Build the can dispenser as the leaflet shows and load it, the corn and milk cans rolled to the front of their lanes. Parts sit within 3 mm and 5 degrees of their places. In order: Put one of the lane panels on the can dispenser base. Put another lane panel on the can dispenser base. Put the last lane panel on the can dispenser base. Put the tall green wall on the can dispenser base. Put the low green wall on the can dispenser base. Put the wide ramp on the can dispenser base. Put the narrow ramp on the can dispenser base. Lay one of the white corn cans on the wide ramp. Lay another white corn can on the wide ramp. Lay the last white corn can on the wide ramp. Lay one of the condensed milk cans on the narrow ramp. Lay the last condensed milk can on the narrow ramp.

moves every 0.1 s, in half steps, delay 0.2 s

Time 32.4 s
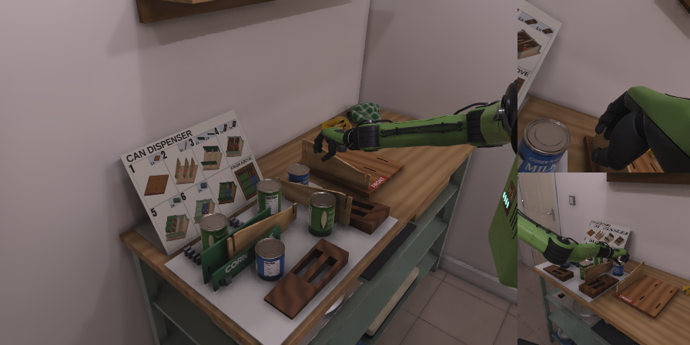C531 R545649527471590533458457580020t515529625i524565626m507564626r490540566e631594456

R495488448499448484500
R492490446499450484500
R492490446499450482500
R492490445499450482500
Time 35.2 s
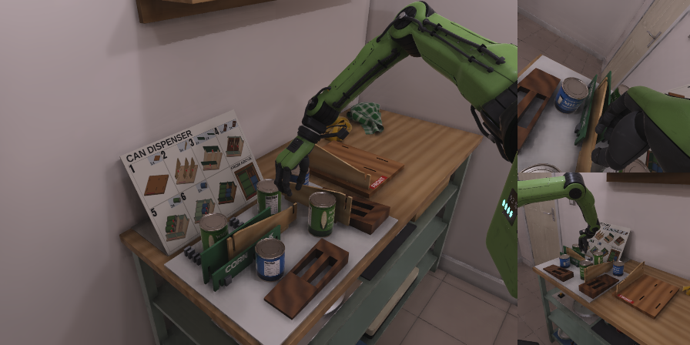C531 R511642461500600499419499441020t515529625i524565626m507564626r490540566e577543465

B500500575
R500500498 B500500579
B500500581
R500500498 B500500583
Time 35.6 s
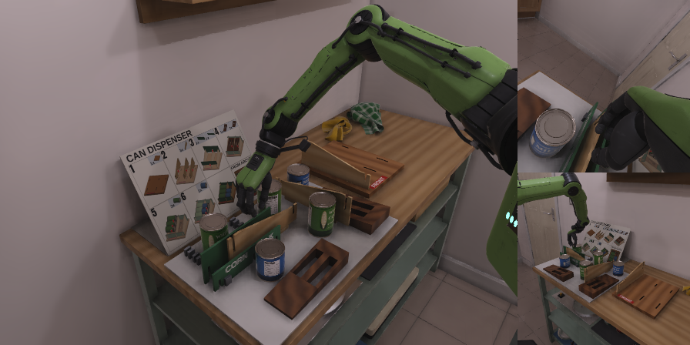C531 R487642436500600499434500425020t515529625i524565626m507564626r490540566e550543454

B500500584
B500500583
B500500582
B500500580
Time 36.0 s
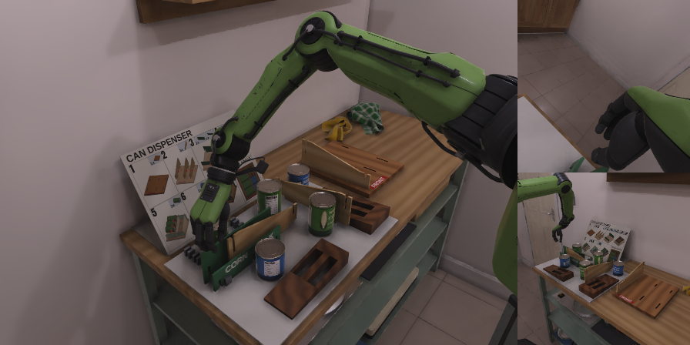C531 R466642403500600499455500411020t515529625i524565626m507564626r490540566e523543436

B500500577
B500500573
B500500568
B500500562
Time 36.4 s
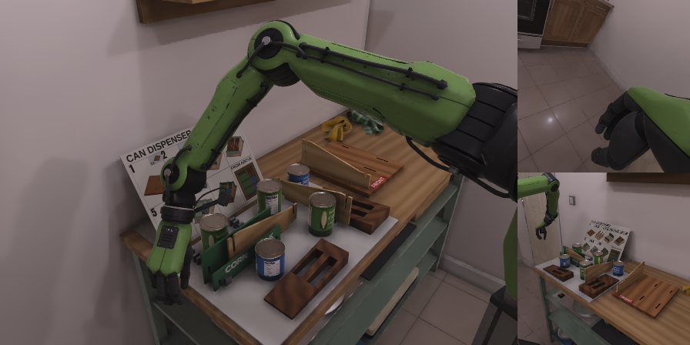C531 R456642373500600500474500403020t515529625i524565626m507564626r490540566e507543420

B500500556
B500500549
R500500500 B500500541
B500500533
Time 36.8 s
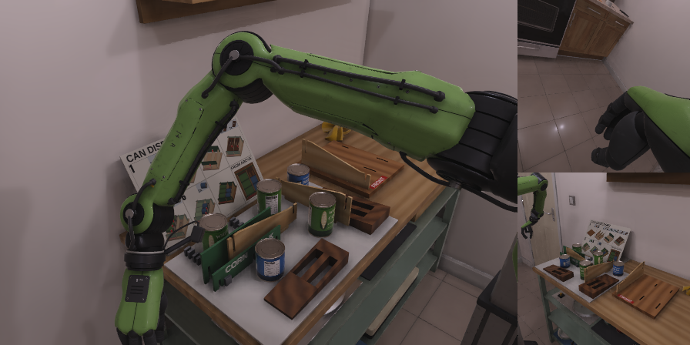C531 R452642345500600500492500400020t515529625i524565626m507564626r490540566e493543399

B500500525
R500500502 B500500516
R498500502500502500500 B500500507
B495500501
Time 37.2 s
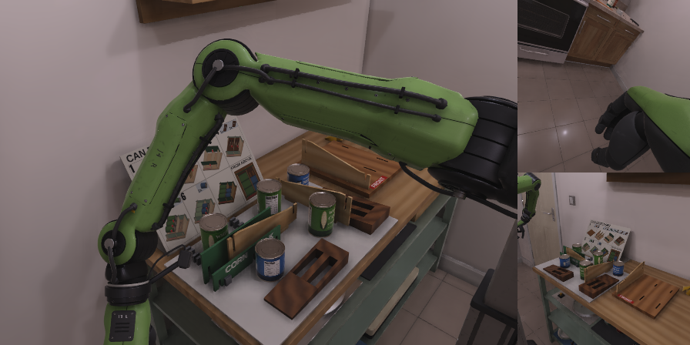C531 R452642330500600500502500400020t515529625i524565626m507564626r490540566e487543386

R500500502500500500500 B485500499
B472500499
B459500499
B449500499
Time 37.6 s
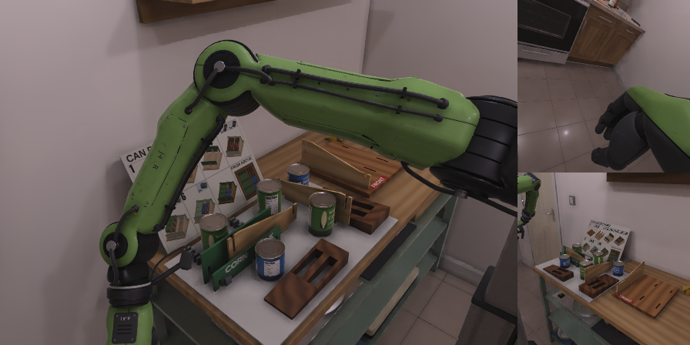C531 R456643334501600500501500400020t515529625i524565626m507564626r490540566e491543390

B442500499
B438500500
B436500500
B436500500
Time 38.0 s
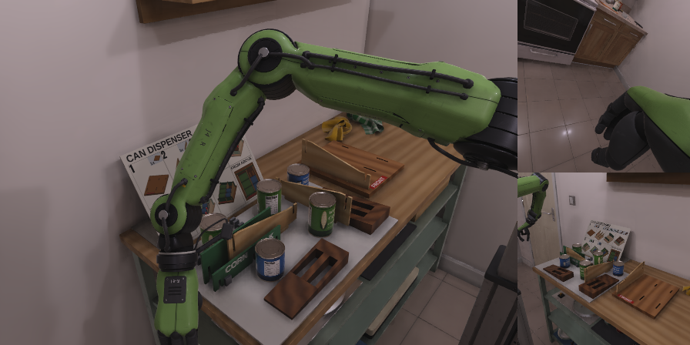C531 R472643353500600500501500400020t515529625i524565626m507564626r490540566e507543408

B440500499
B446500499
B455500499
B466500500
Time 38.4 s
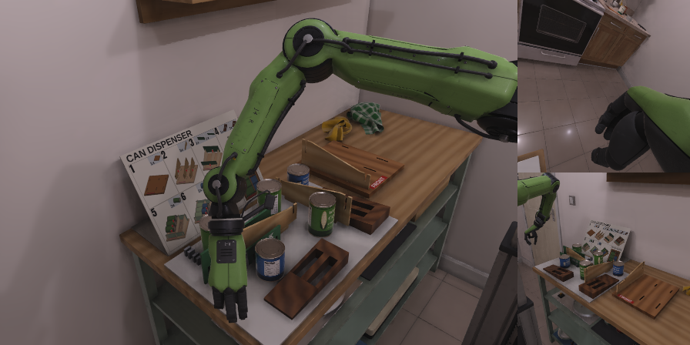C531 R488642370500600500501500400020t515529625i524565626m507564626r490540566e521543423

B478500500
hold
B499500494
B501500483
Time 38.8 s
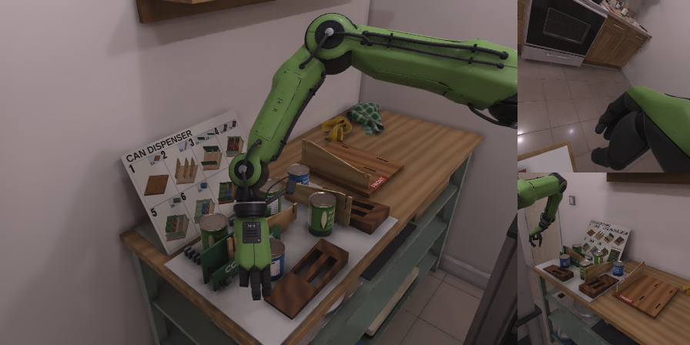C531 R497642380500600499501499400020t515529625i524565626m507564626r490540566e531543435

B500500470
B500500459
R503498506 B500500449
R501500504 B500500440
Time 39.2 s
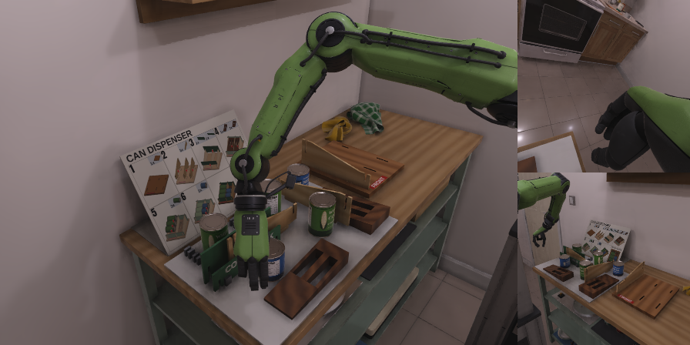C531 R496643392500600500493500400020t515529625i524565626m507564626r490540566e535543444

B500500432
B500500427
R500500502 B500500423
B500500422
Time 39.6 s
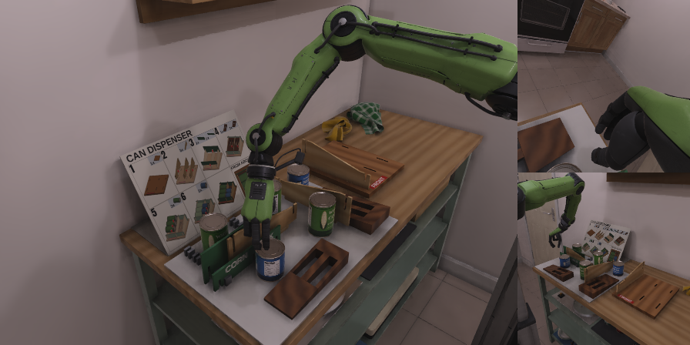C531 R499643418500600500477500403020t515529625i524565626m507564626r490540566e544543460

B500500422
B500500424
B500500428
B500500434
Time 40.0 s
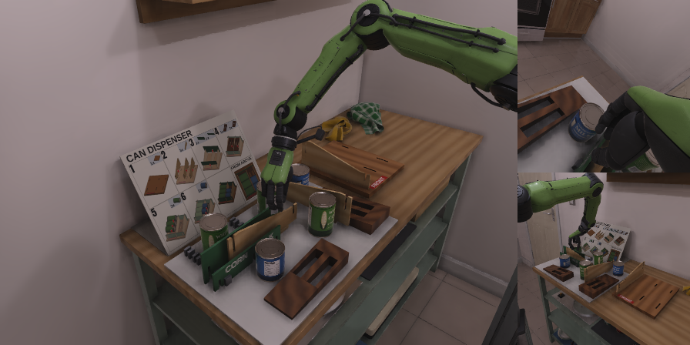C531 R512643457500600500452500412020t515529625i524565626m507564626r490540566e570543488

B500500441
B500500451
R499498496 B500500462
B500500473
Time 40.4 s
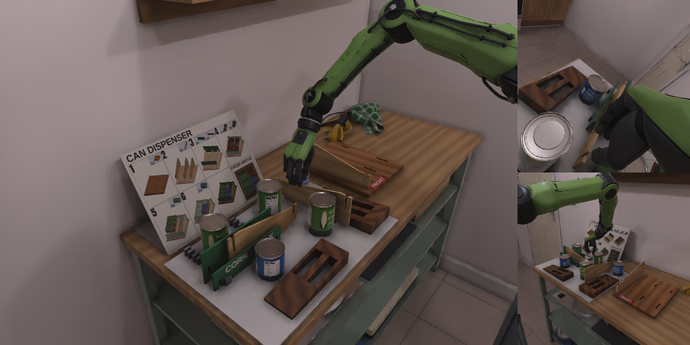C531 R527643481500600499437500422020t515529625i524565626m507564626r490540566e589543501

B500500484
R497500496
hold
hold
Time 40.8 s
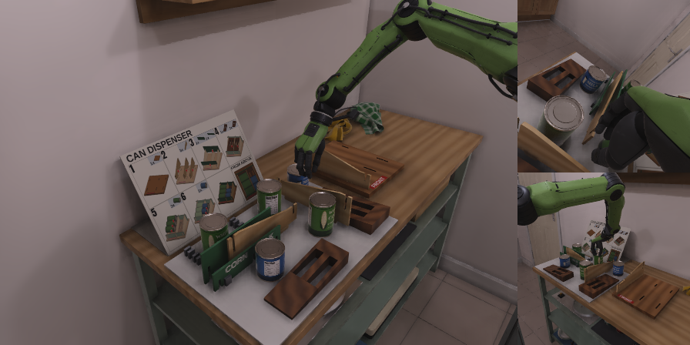C531 R532643488500600499433500426020t515529625i524565626m507564626r490540566e595543504

hold
hold
R514516510500502500500
R526530518500504500500
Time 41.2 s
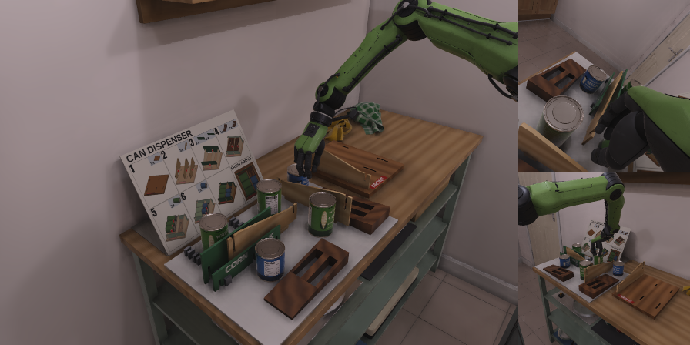C531 R532643487500600500433500426020t515529625i524565626m507564626r490540566e595543504

R521524515
R509508506
hold
hold
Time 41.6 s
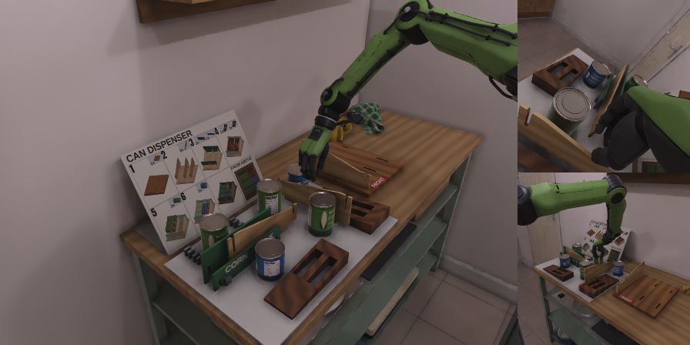C531 R535647490500600500432500427020t515529625i524565626m507564626r490540566e598546506

R500500498
R500510500e500510500
R500526500e500526500
R500542500e500540500
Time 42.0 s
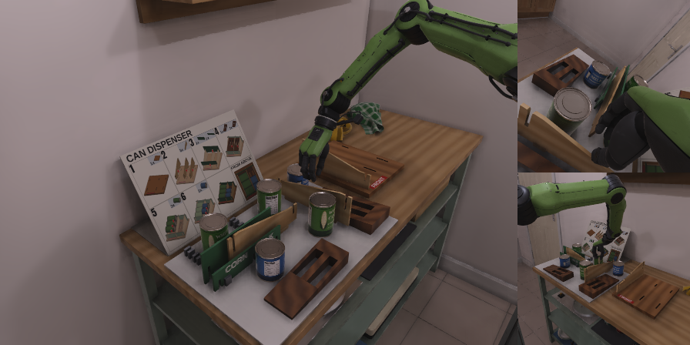C531 R535647490500600500432500427020t515529625i524565626m507564626r490540566e598546506

R498550500e500546500
R498552498e500546500
R498544498e500544500
R498532500e500536500
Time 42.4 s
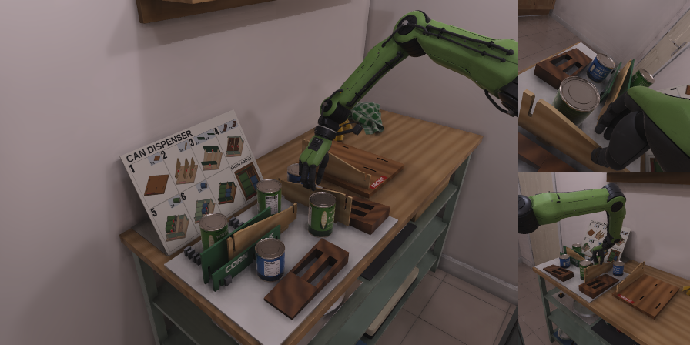C531 R535657490500600500432500427020t515529625i524565626m507564626r490540566e598556506

R498514500
hold
hold
hold
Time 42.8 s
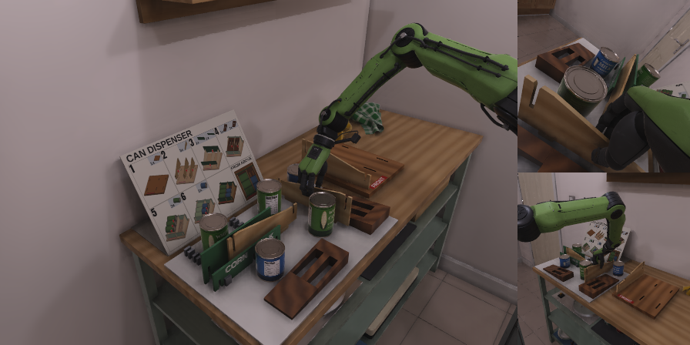C531 R535662490500600500432500427020t515529625i524565626m507564626r490540566e597561506

hold
Rt500506500i500494500m500495500
Rt500507500i500493500m500494500
Rt500507500i500493500m500494500
Rt500506499i500493499m500494499
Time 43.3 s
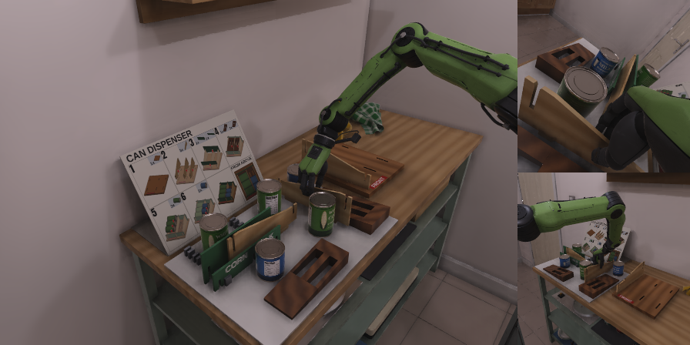C531 R535662490500600500432500427019t515530625i524564626m507563626r490540566e597560506

Rt500506499i500493499m500494499
Rt500505500i500494500m500494500
Rt501503499i499498499m499499499
Rt502512495i498495497m499497497r500501498
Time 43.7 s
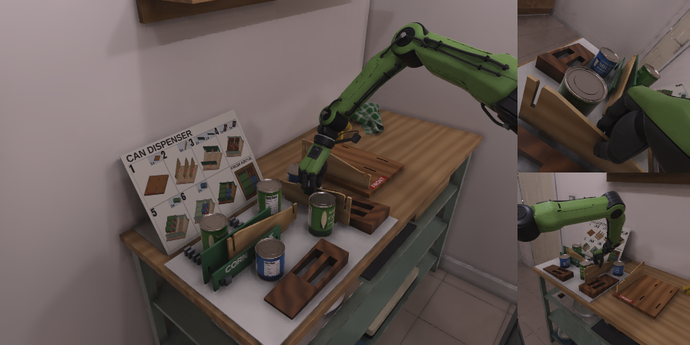C531 R535662490500600500432500427004t515537625i524555626m507556625r490540566e597560506

Rt502519492i497492496m499494496r500500497
Rt502521492i498490496m499491496r500500497
Rt503519493i498490496r500500497
Rr500497499
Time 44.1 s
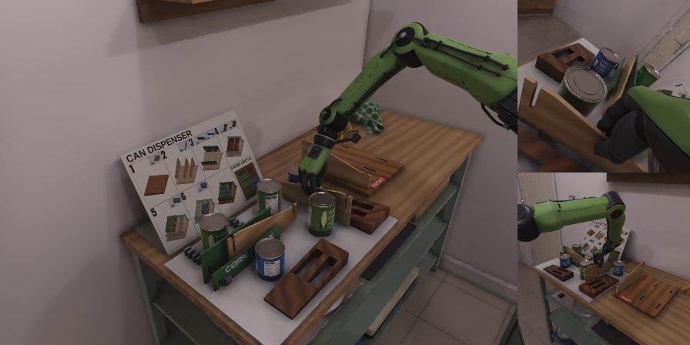C531 R535662490500600500432500427001t515539624i524555626m506555625r490540564e597560506

Rr500497499
R500500500
Rr500498500
hold
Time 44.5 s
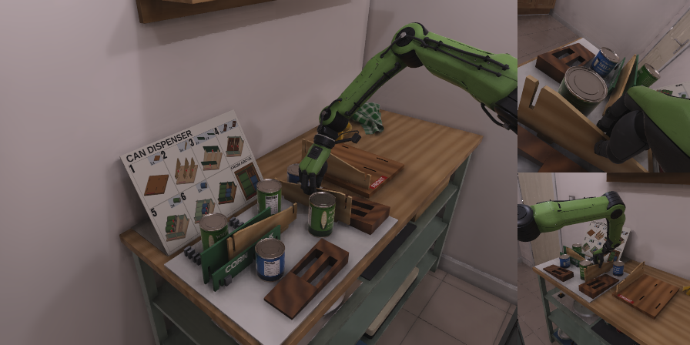C531 R535662490500600500432500427001t515539624i524554625m505555625r490538562e597560506

Rr500498501
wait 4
R500496500
R500486500e500488500
R500472498e500474500
R500460498e500462500
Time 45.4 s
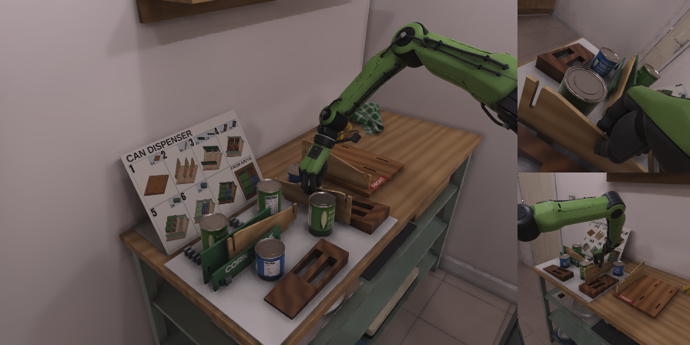C531 R535661490500600500432500427001t515539624i524554625m505555625r490535563e598559506

R502448498e500456500
R502442500e500454500
R502444500e500454500
R504448499502502500500e500454500
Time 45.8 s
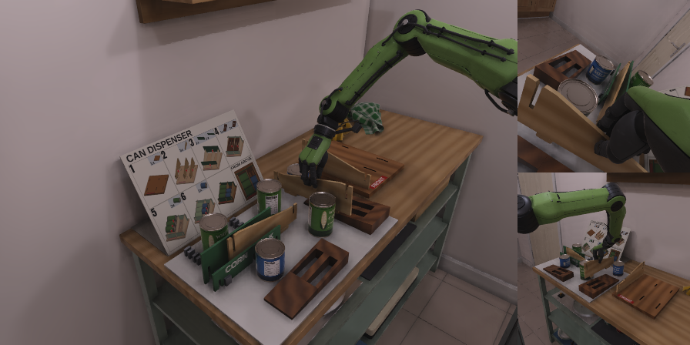C531 R535651490500600499432499426001t515539624i524554625m505555625r490535563e597550506

R504452499e500456500
R504452499e500456500
R504450499e500456500
R504450499e500456500
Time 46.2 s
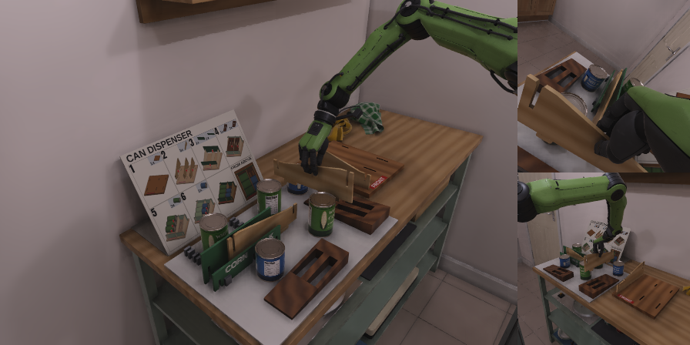C531 R535640490500600498432499427001t515539624i524554625m505555625r490535563e597540506

R504452499e500456500
R504456497e500456500
R504464497e500460500
R504478499e500474500
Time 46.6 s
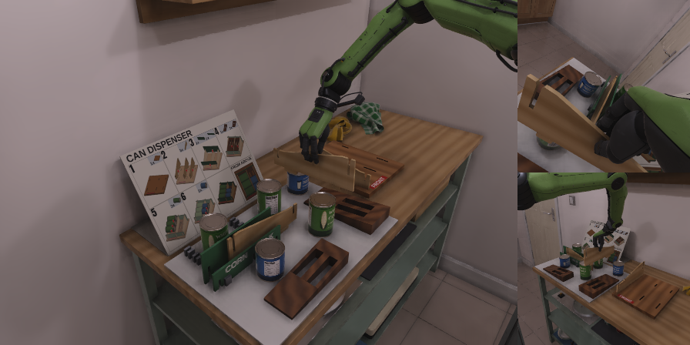C531 R535632490500600498432499427001t515539624i524554625m505555625r490535563e597533506

hold
hold
hold
hold
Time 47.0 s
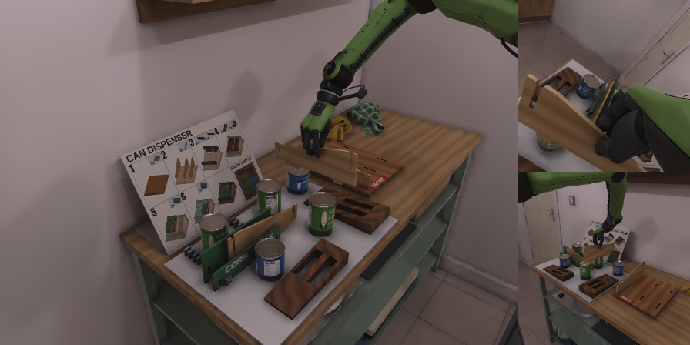C531 R536628490500600499432500427001t515539624i524554625m505555625r490535563e598527506

hold
hold
R500496498
R498494500
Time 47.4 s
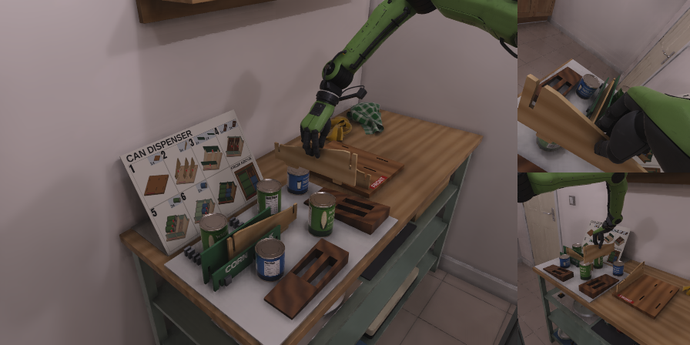C531 R535628490500600499432500427001t515539624i524554625m505555625r490535563e598527506

hold
hold
hold
B500500493
B500500477
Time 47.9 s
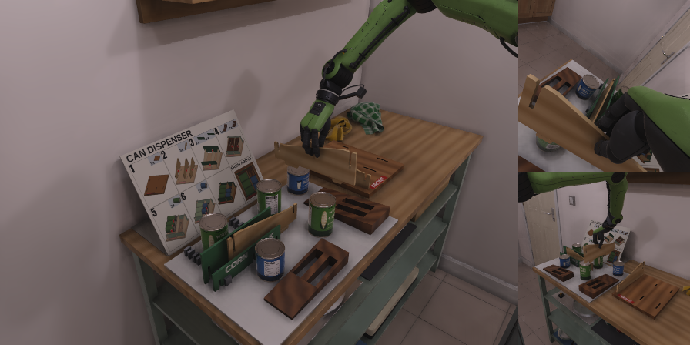C531 R535628490500600499432500427001t515539624i524554625m505555625r490535563e598527506

R502500500 B500500459
R505500503 B500500446
B500500441
B500500445
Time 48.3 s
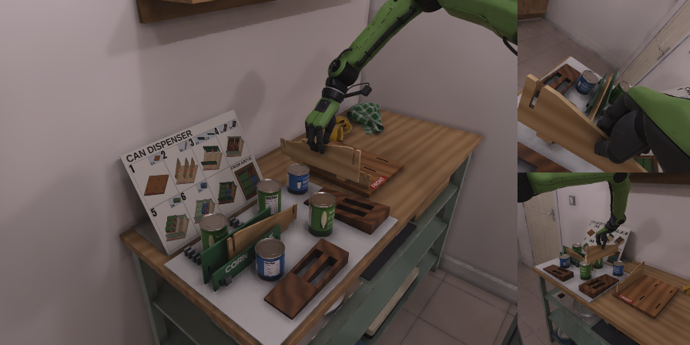C531 R544628499500600499426500433001t515539624i524554625m505555625r490535563e610527511

B500500458
B500500476
hold
R495498497
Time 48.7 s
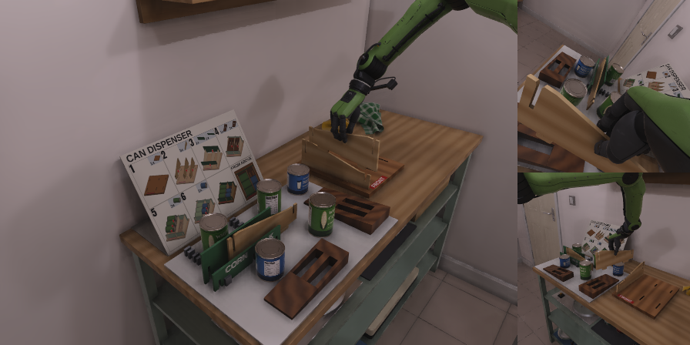C531 R561628513500600499417499444001t515539624i524554625m505555625r490535563e625527515

hold
R500500498
hold
hold
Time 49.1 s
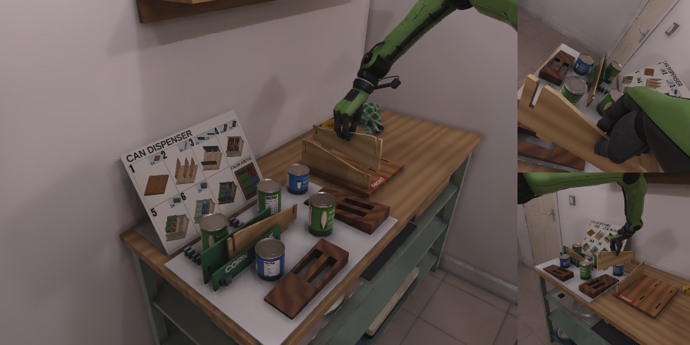C531 R562628514500600499417500445001t515539624i524554625m505555625r490535563e626527515

hold
R496502513501512504500
R495504529502526510500
R496506543503538516500
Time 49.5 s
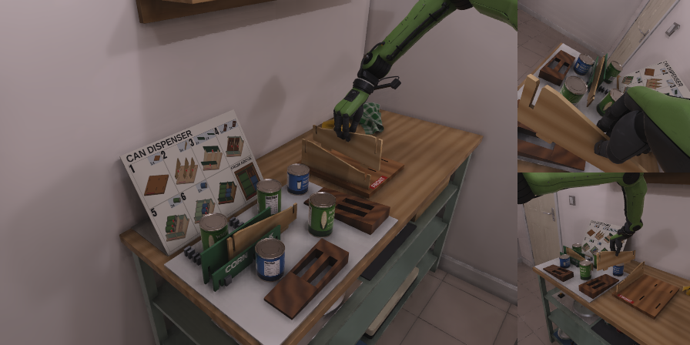C531 R562628514500600499416500445001t515539624i524554625m505555625r490535563e627527516

R495506552503546518500
R495508554501550518500
R495510552501552518500
R497510549503552518500
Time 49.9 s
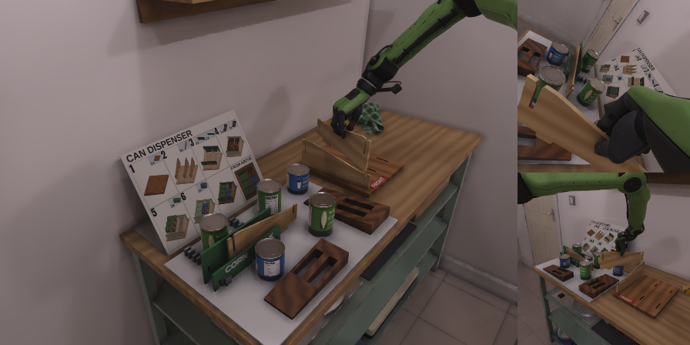C531 R560629525489599503404490472001t515539624i524554625m505555625r490535563e639535517

R499508549503550518500
R499506549501550518500
R498504547501552518500
R498502545501552516500
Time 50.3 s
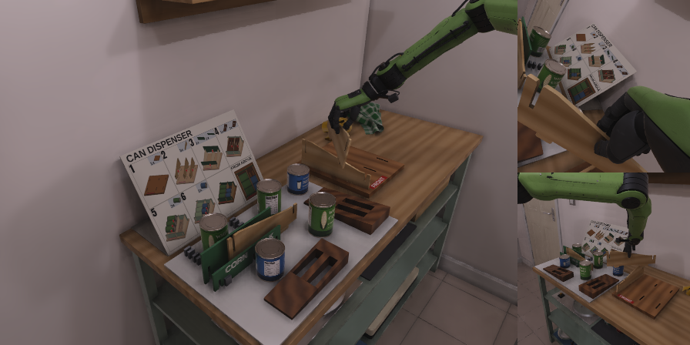C531 R559631535480598509402479505001t515539624i524554625m505555625r490535563e647543517

R500500545501550516500
R500500545501550516500
R502500544499552514500
R503500542499552514500
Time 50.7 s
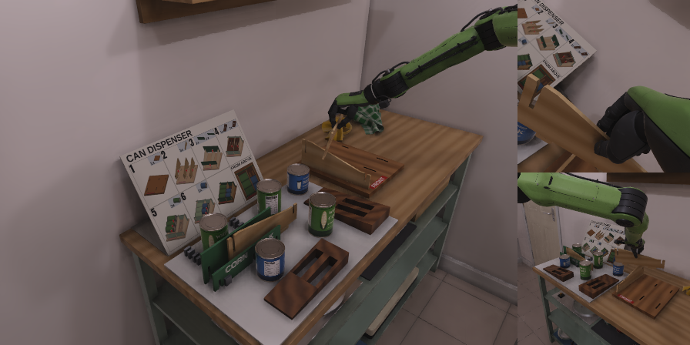C531 R559631547473594519417467544001t515539624i524554625m505555625r490535563e655558513

R505502542498552513500
R505506538496552511500
R504508536496552509500
R506508535493554505500
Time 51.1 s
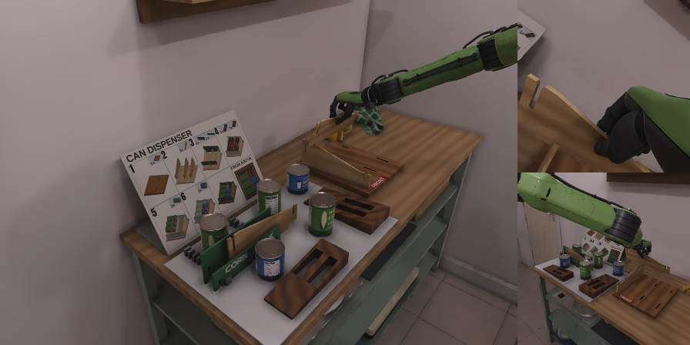C531 R561631557473592528444461573001t515539624i524554625m505555625r490535563e655572508

R510508535491554504500
R514510530488552502500
R517510525488550500500
R518510519486552501500
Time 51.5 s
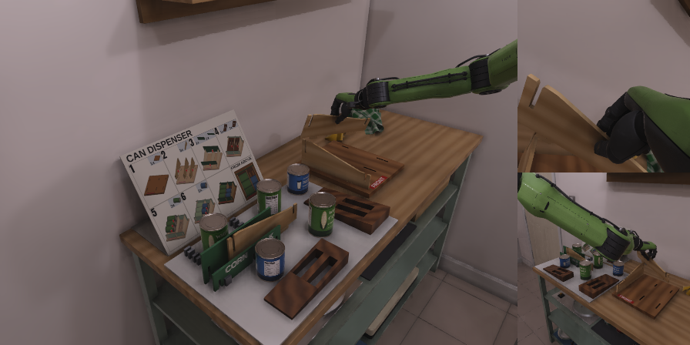C531 R564634565481593531478465591001t515539624i524554625m505555625r490535563e647584502

R521510513484552499500
R521510506484550499500
R523506504483550497500
R525502504483550497500
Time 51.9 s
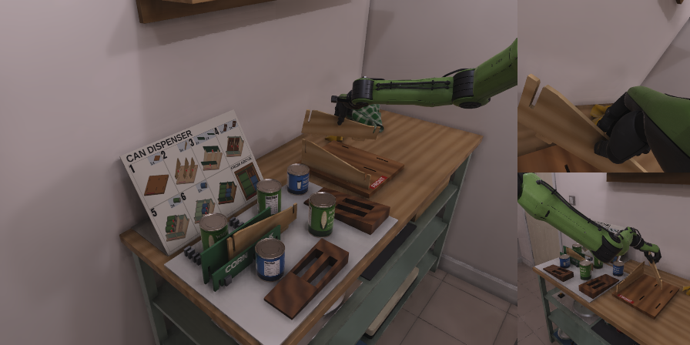C531 R568638568492596525515476596001t515539624i524554625m505555625r490535563e634589499

R525498502483548497500
R516498499489530498500
R508496499
hold
